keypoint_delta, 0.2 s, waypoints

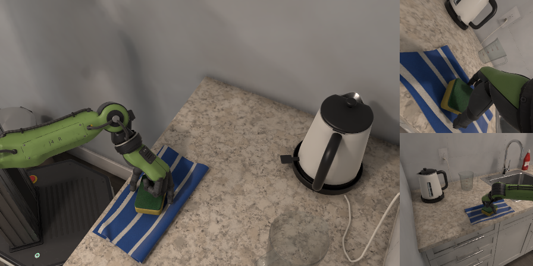R -120 924 561, -12 94 -32, 94 0 -35, 59, tips 15 -4 125, 15 97 126, 6 44 74, -10 40 66. Camera 951, 0 78 63, 100 0 0

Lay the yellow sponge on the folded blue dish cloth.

R493436508495499501504499498t500500500i500500499m500500500r500500500
